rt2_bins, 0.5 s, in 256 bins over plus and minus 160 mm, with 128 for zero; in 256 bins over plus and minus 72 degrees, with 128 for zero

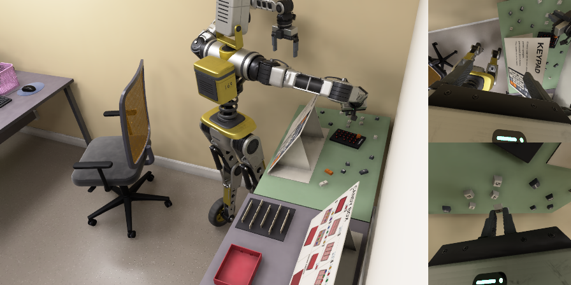R 466 -374 65, 37 39 -84, -72 70 0, 15. L 260 -131 422, 0 0 -100, 0 -100 0, 110. Base. Camera -1010 -1199 1197, 47 64 -61, 74 -66 -12

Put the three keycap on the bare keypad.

0 55 106 126 128 127 192 227 128 128 128 128 128 128 0 128 128 128
